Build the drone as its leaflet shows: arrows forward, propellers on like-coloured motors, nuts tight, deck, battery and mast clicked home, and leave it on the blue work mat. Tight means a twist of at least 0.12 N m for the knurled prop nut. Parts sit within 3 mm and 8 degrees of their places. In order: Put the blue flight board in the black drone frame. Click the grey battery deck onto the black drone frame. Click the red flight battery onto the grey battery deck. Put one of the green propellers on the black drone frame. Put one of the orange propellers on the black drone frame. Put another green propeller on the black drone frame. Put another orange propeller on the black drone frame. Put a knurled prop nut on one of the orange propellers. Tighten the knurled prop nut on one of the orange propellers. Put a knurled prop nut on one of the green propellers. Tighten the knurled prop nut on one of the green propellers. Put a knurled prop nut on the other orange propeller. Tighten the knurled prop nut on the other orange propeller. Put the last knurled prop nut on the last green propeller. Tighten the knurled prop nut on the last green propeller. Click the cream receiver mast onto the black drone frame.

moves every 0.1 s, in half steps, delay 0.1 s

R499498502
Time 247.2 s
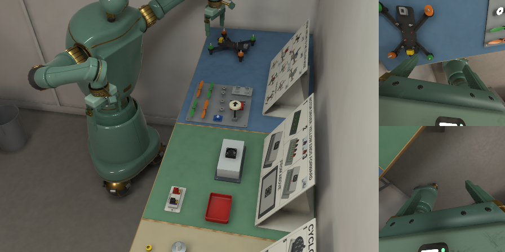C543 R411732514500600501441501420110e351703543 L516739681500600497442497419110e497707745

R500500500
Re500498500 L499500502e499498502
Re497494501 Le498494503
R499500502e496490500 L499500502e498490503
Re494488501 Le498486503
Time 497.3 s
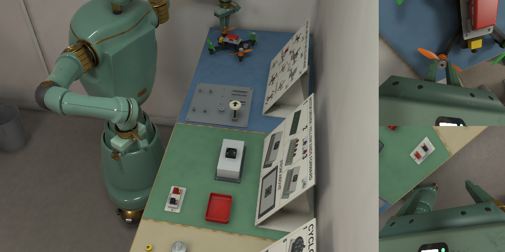C543 R441732462500600501441501419110e377686494 L533767737498600497409497459021e462708744

L500500500500606500500
L500500500500606500500e499528497
L498498499500604500500e498532496
L498498499500604500500
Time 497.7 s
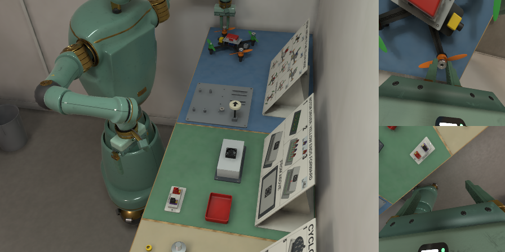C543 R440732462500600501441501420110e377686494 L535767737497600499404497528021e462712744

Re501500498 L500498500500604500500e500530496
L500498500500598500500
L500498500498562499500
L500498500498522499500
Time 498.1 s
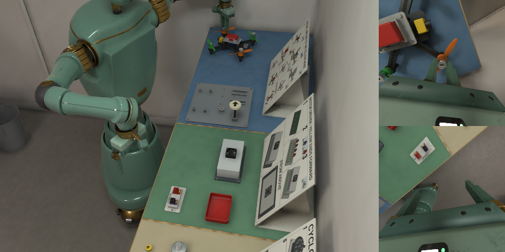C543 R441731462500600501441501420110e377686494 L536767736497600502455497589021e462719743

hold
hold
L498498499500510500490
L498498499500518500500e504508498
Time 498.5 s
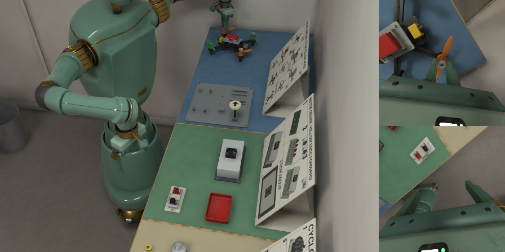C543 R441732462500600501441501420110e377686494 L536767735498600502459497591021e462719743

L500498500500514500500
hold
hold
hold
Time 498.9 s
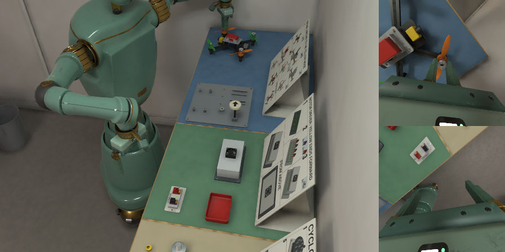C543 R441732462500600501441501420110e377686494 L536767735498600502466497594021e462720742

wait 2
L498498499500510500500
L498498499500518500500
L498498499500514500500
hold
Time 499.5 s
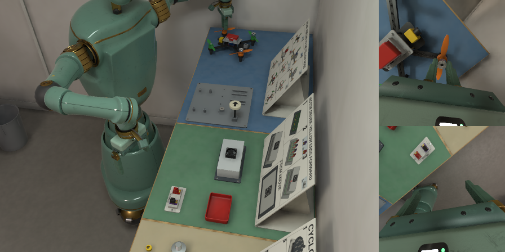C543 R441731462500600501441501420110e377686494 L536767735498600502474497596021e462721742

hold
L500498500500512500500
L500498500500520500500
hold
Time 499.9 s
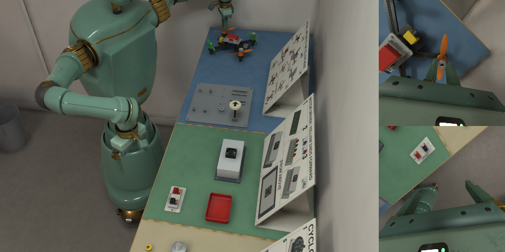C543 R441732462500600501441501420110e377686494 L537767735498600503481497598021e462721742

hold
L497498501500502500500
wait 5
L497498501
hold
hold
hold
L499498502500512500500e501506498
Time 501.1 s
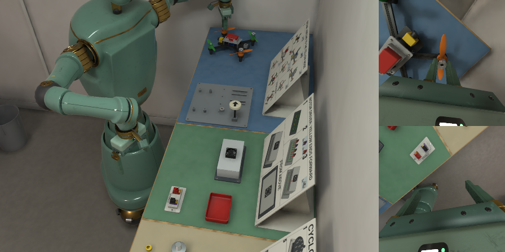C543 R441732462500600501441501420110e377686494 L536767735498600502483497598021e462721742

L499498502500520500500
L500500500500514500500
hold
hold
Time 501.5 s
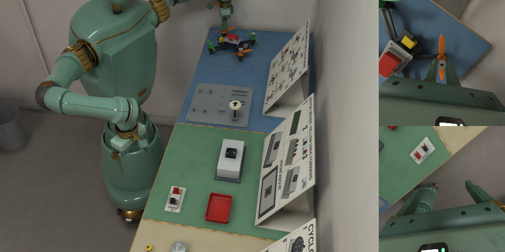C543 R441732462500600501441501419110e377686494 L536767735498600503491497600021e462722742

hold
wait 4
L501500498500512500500
L501502498500520500500
Le502512497
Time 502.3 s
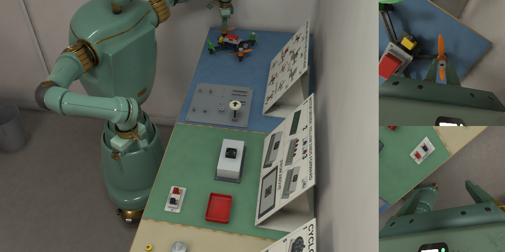C543 R440732462500600501441501419110e377686494 L536767735498600503498497600021e463722742

L500500500500506500500
hold
hold
L500500500500510500500
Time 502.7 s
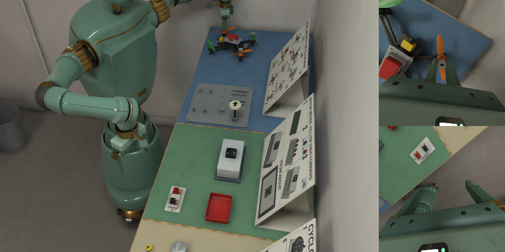C543 R440731462500600501441501419110e377686494 L536767735498600503500497600021e463723742

L500500500500518500500
L500500500500516500500
hold
hold
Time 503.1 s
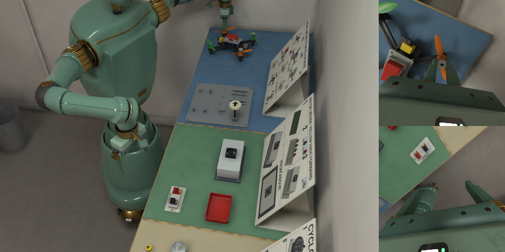C543 R440732462500600501441501420110e377686494 L537767734499600503509497600021e463724742

L498500499500502500515
L498500499500502500510
hold
hold
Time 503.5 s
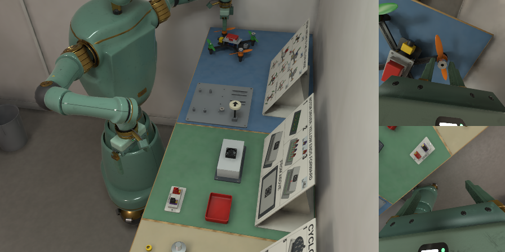C543 R440732462500600501441501420110e377686494 L536768734499600503509497600031e463724742

hold
hold
L500490500
L500480500
L500470500
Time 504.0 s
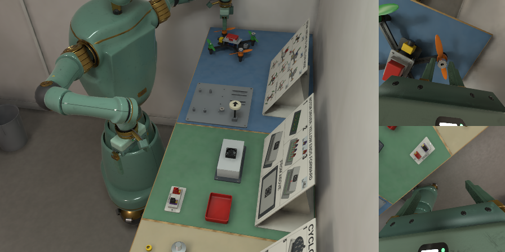C543 R441732462500600501441501420110e377686494 L536765734499600503509497600031e463722742

L500464500
L500464500
L499470502e503486502
L499482502e504494500
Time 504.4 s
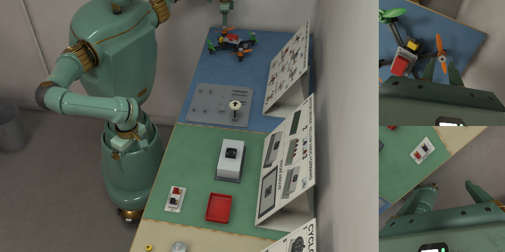C543 R440732462500600501441501420110e377686494 L536758734499600503510497599031e464718743

Le500500500
hold
hold
L498492489
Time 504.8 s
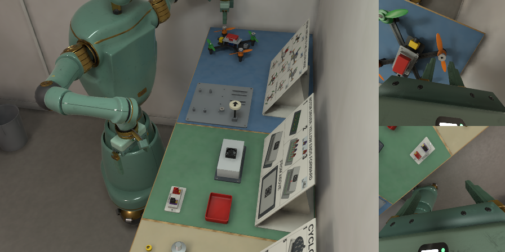C543 R441732462500600501441501419110e377686494 L536758734499600503509497600031e464718743

L498484477
L498486458500494500500
L496492443500486500500
L496496436500476500500e512484500
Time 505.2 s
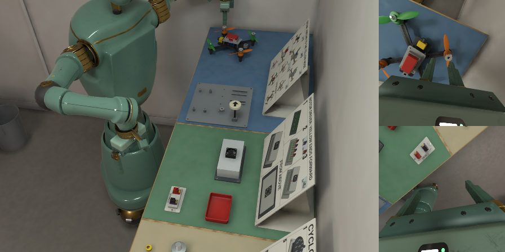C543 R441732462500600501441501420110e377686494 L536755726499600504504496600031e465715743

L499498435497468501500e514484500
L499498435497464501500e517478499
L497498434500462500500e520478499
L494498435500462500500e521482497
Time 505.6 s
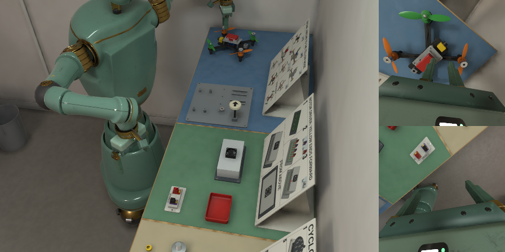C543 R441732462500600501441501420110e377686494 L536755712498600503478497598031e469710743

L496496436497462501500e528482494
L496496436497462501500e531484492
L496498436500462500500
L497500434500462500500
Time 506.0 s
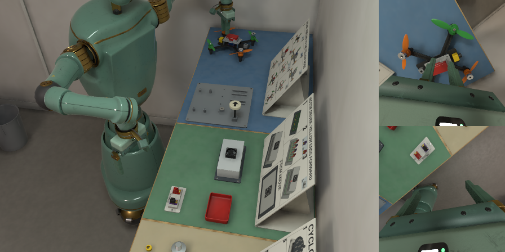C543 R440732462500600501441501420110e377687494 L535754699497600502451497587031e475706741

L497498434500464500500
L494498435500464500500
L494498435498462499500
L497498434497462501500
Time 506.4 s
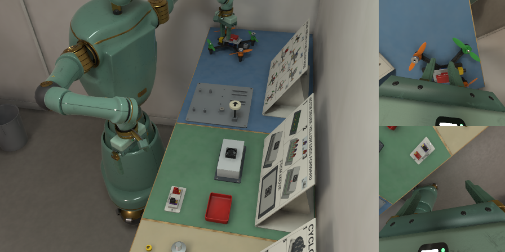C543 R441732462500600501441501420110e377686494 L533754685497600501429497570031e484703738

L498498437499462502500
L497498434500462500500
L496500436498462499500
L494500435498462499500
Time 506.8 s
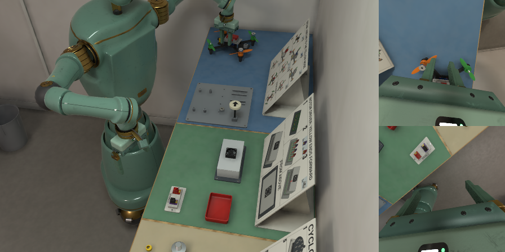C543 R441732462500600501441501420110e377686494 L532754671497600500412497547031e495702732

L494500435500464500500
L493502436500464500500
L495500437500462500500
L493500436499462502500e547502456
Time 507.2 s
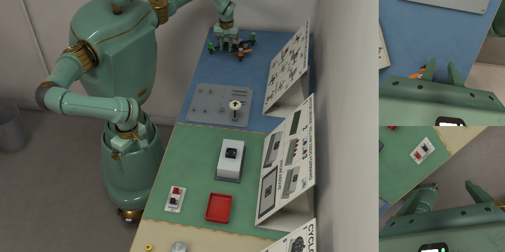C543 R441732462500600501441501419110e377686494 L531755659497600500403497525031e503703725

L492502435497462501500e542496456
L492502435498462499500
L492504435500462500500
L492504435500462500500
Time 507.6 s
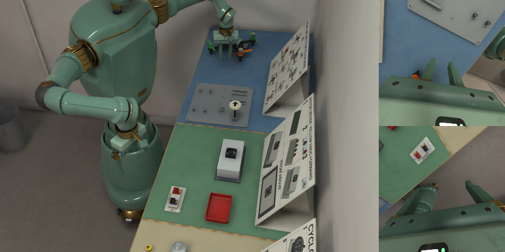C543 R440732462500600501441501420110e377686494 L528755643497600499400497492031e515703712

L493502436498462499500
L492502435498462499500
L489504436500464500500
L491504437500464500500
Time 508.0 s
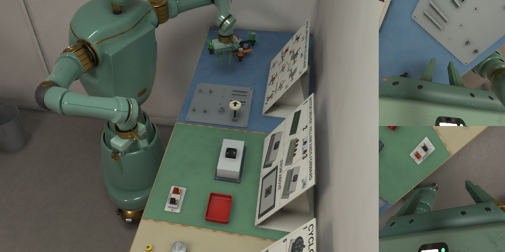C543 R441732462500600501441501420110e377686494 L526756629498600498406497465031e523702699

L492502435498462499500
L491502437498462499500
L491502437498462499500
L492502438498464499500
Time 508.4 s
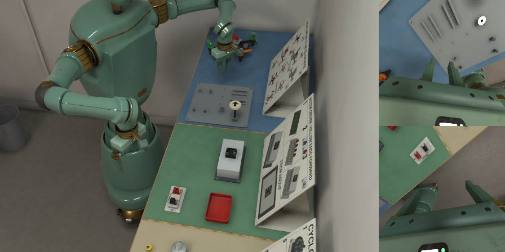C543 R441732462500600501441501420110e377686494 L524757615499600497420498439031e528701685

L492500438500464500500
L492500435499462502500
L490502434497462501500
L492504435498466499500
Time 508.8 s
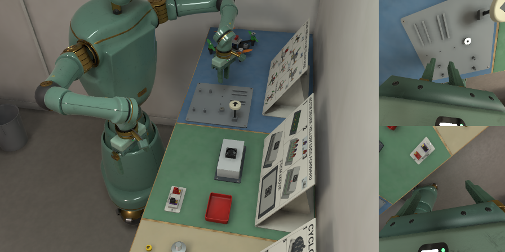C543 R441732462500600501441501420110e377686494 L522758600499600497441497419031e529699670

L492506431498472499500
L491518421498482499500
L490534420
L492554445
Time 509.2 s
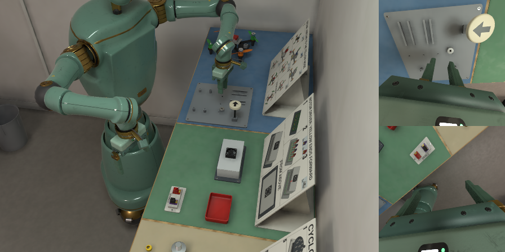C543 R441732462500600501441501420110e377686494 L520762583500600497453498412031e528700654

L497566475
L500560496
L500544500
L499524502
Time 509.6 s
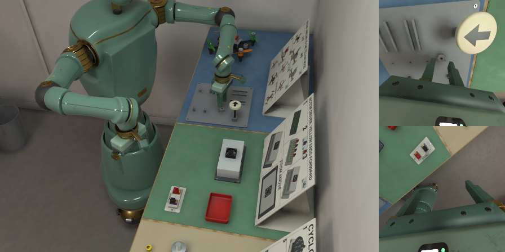C543 R441732462500600501441501419110e377686494 L519774580500600497453497412031e528708650

hold
hold
hold
hold
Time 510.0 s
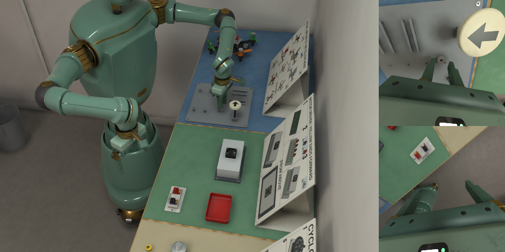C543 R441732462500600501441501420110e377686494 L519775580500600497452497412031e528708650

L499510502500512500500
L499522502500522500497
L499528502500526500500
L499524502500524500500
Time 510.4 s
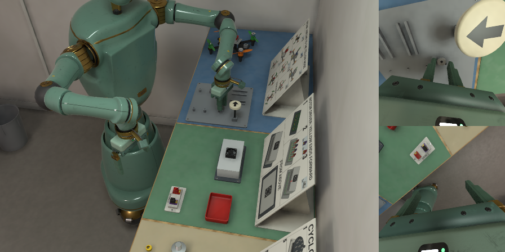C543 R441732462500600501441501420110e377686494 L519779580500600497441497419028e527712650

L499514502500516500500
hold
hold
L500498500500500500495
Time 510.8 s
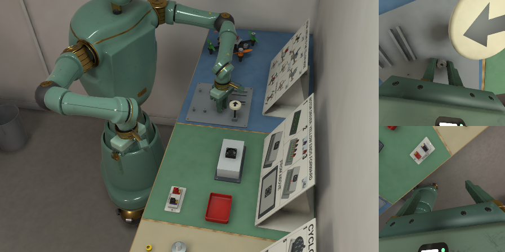C543 R441732462500600501441501420110e377686494 L519781581499600497436497424028e527713650

hold
hold
L499498502500500500495
hold
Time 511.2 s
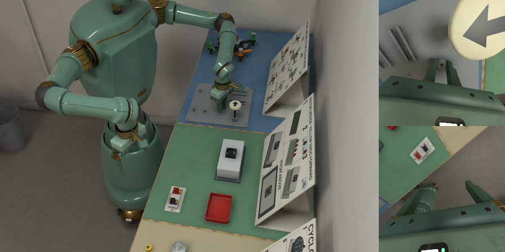C543 R441732462500600501441501420110e377686494 L520781581499600497436497424022e527713650

L500498500500500500495
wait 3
L499500502
hold
L498500503
hold
hold
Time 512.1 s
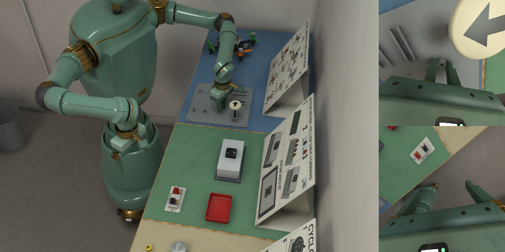C543 R441732462500600501441501420110e377686494 L519781581499600497436497424022e527713650

hold
L500482500
L500464500
L499446502
L498432506500498500500
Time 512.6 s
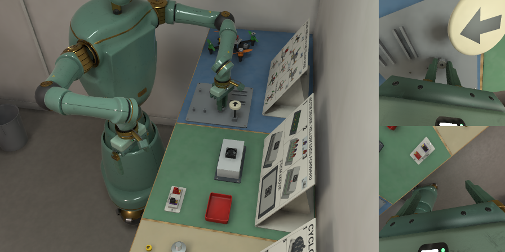C543 R441732462500600501441501420110e377686494 L519778581499600497435497424022e527711650

L499428528
L502434553500494500500
L503456578500484500500
L503478592502476501500
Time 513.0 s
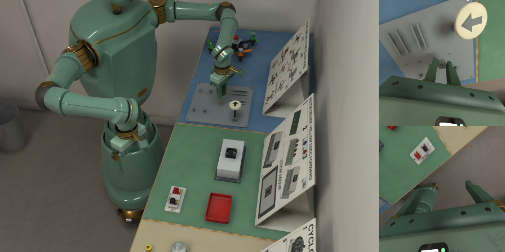C543 R441732461500600501441501420110e377686494 L520762588500600496439497421022e529700662

L503490599502472501500
L503492599502470501500
L505492600502470501500
L505492600502470501500
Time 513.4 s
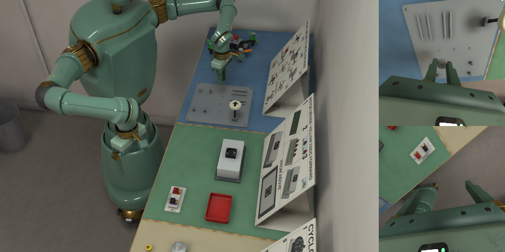C543 R441732462500600501441501420110e377686494 L520759606501600496454497411022e529698677

L504494598502470501500
L504494598502470501500
L503494599502470501500
L502494601502472501500
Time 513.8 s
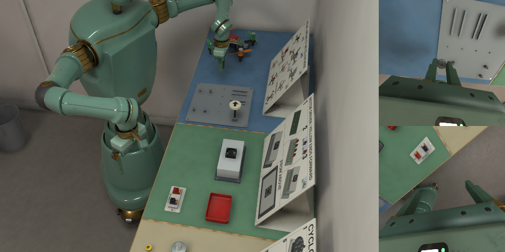C543 R441732462500600501441501420110e377686494 L521758629501600496477496403022e520699704

L499494602502472501500
L495494601502470501500
L489496600502470501500
L484496599502470501500
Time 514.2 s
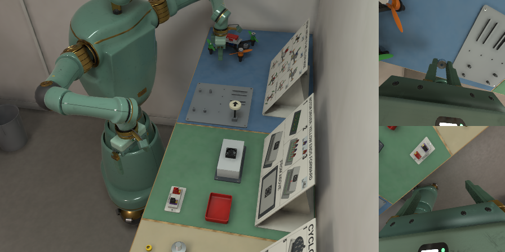C543 R441732462500600501441501420110e377686494 L521756648502600496496496400022e510701719

L482496598503470499500
L480496599503470499500
L480498599502470501500
L482498598502470501500
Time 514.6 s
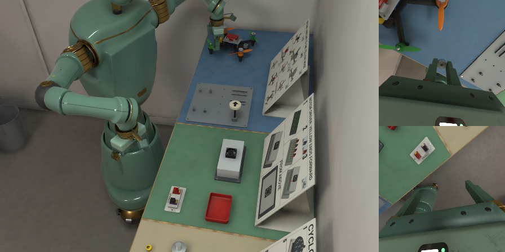C543 R441732462500600501441501420110e377686494 L516755670503600497520496402022e484707738

L482500598502470501500e398520537
L481504597502472501500e400524526
L482516584502476501500e417520515
L485530564502482501500e432522509
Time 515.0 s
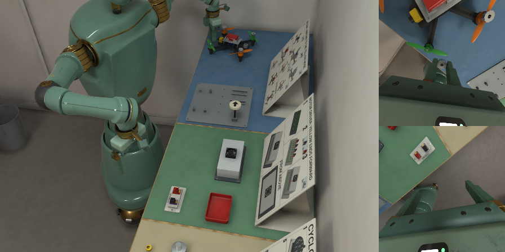C543 R440732462500600501441501420110e377686494 L513756690503600497540496409022e463712744

L492538535e464524501
L497536512
L499520502
L500506500
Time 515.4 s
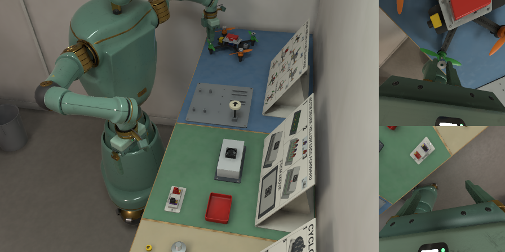C543 R441732462500600501441501420110e377686494 L511763696502600498546497411022e458716744

L500500500
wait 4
L500498500
hold
hold
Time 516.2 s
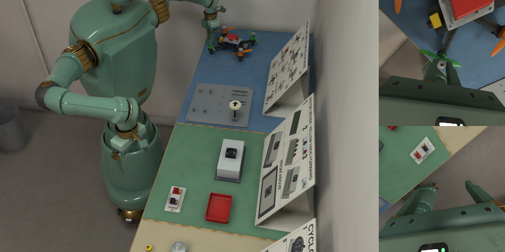C543 R441732462500600501441501420110e377686494 L511764696503600498546497411022e458716744

hold
L500502500
L501504503
L501506503
L500506500
